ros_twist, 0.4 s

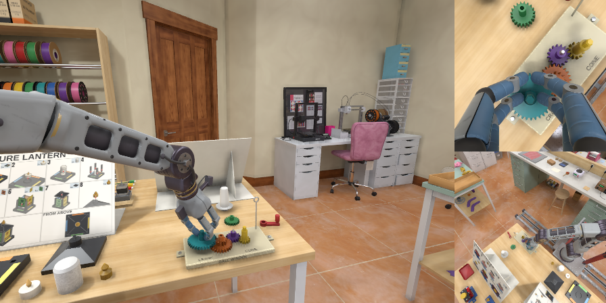R 611 -325 60, 27 -30 -91, -76 -66 0, 2, tips 18 -9 145, 18 9 145, -18 17 146, -18 -18 146. Camera 31 -253 424, 95 -23 -22, -24 -97 -2

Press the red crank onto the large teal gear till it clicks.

twist: {linear: {x: -0.001, y: 0.003, z: 0.025}, angular: {x: 0.00, y: 0.00, z: 0.00}}
gripper: {position: 0.028}
thumb: {thumb_x: 0.000, thumb_y: -0.009, thumb_z: 0.002}
index: {index_x: 0.000, index_y: 0.009, index_z: 0.001}
middle: {middle_x: 0.000, middle_y: 0.006, middle_z: 0.002}
ring: {ring_x: 0.000, ring_y: -0.006, ring_z: 0.003}
